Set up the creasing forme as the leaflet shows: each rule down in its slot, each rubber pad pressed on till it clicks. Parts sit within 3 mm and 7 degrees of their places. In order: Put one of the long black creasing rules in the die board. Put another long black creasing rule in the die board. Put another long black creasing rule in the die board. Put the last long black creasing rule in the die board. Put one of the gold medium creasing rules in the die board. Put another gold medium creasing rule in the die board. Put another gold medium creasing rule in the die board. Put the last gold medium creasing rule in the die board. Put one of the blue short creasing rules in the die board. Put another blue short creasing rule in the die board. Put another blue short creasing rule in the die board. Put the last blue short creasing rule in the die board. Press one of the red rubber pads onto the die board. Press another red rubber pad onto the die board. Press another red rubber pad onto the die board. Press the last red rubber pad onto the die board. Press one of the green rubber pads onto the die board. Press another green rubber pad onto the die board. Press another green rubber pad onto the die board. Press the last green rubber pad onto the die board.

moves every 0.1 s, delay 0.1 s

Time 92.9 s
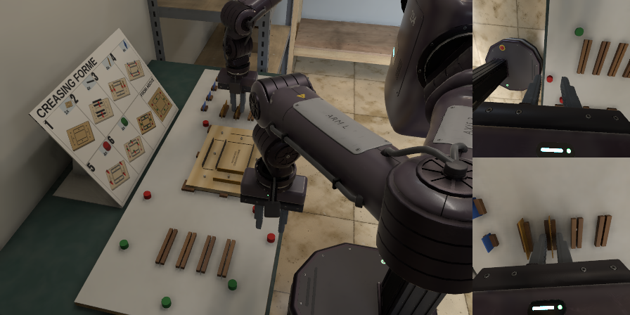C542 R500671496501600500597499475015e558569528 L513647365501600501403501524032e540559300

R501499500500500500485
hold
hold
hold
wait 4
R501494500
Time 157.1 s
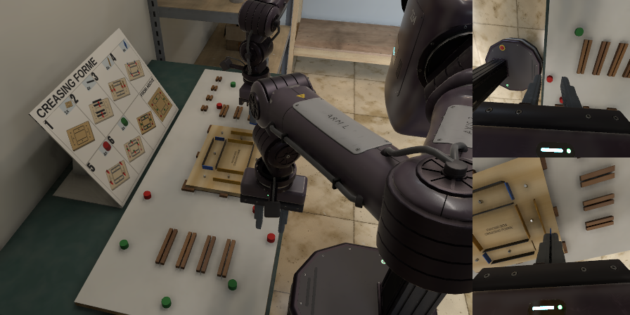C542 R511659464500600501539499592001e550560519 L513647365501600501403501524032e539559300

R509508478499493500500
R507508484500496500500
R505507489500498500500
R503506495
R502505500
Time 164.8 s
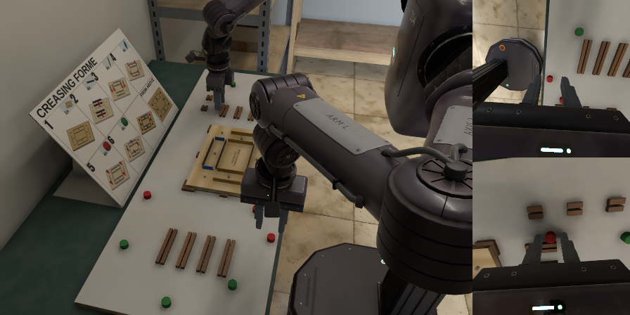C542 R485673504500600501525499597030e549566519 L513647365501600501403501524032e540559300

R501503500
R501502500
hold
hold
R501500500499500500470
hold
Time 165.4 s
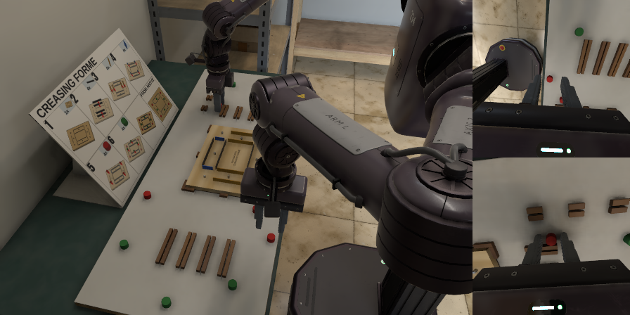C542 R485674504500600501525499597030e549567519 L513647365501600501403501524032e540559300

hold
hold
hold
hold
hold
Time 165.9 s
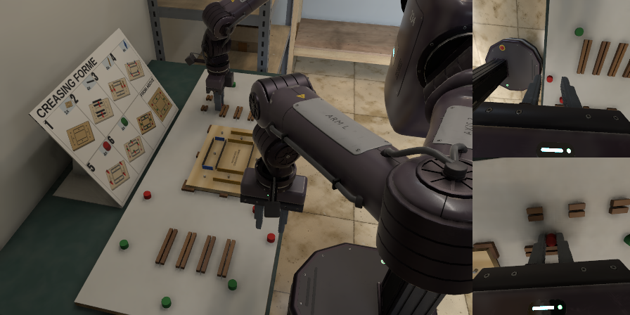C542 R485674504500600500525500597017e549567519 L513647365501600501403501524032e540559300

hold
R501494501
R501488501
R502482498
R503479495
R503477487
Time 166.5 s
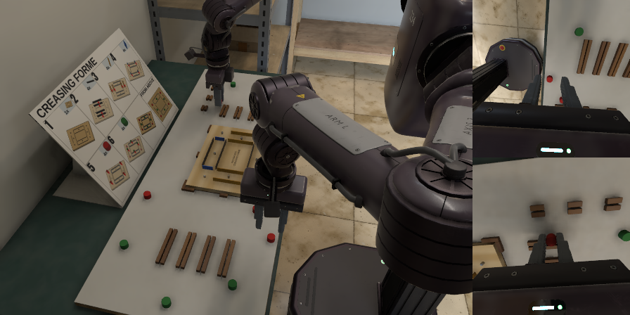C542 R485669503500600500525500597017e550565520 L513647365501600501403501524032e540559300

R503477478
R503485470
R503493466
R505498465e489498486
R506499465
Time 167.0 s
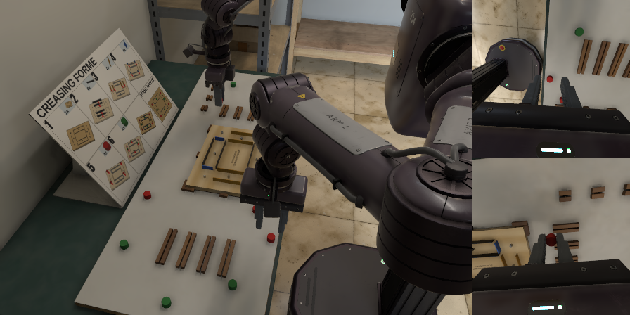C542 R486661488500600500525500597017e549560518 L513647365501600501403501524032e540559300

R505500466
R505502468
R504504472
R503507477
R503508484
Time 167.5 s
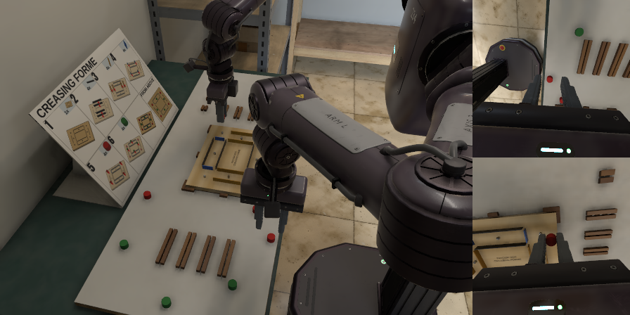C542 R488662471500600500525500597017e544561511 L513647365501600501403501524032e539558300

R502506490
R501505496
R501505499
R501505501
R501505501
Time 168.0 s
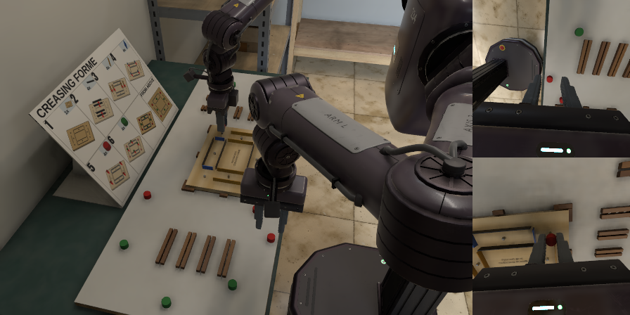C542 R488666466500600500525500597017e541564508 L513647365501600501403501524032e539558300

R501504501
R501502501
hold
R502501500
hold
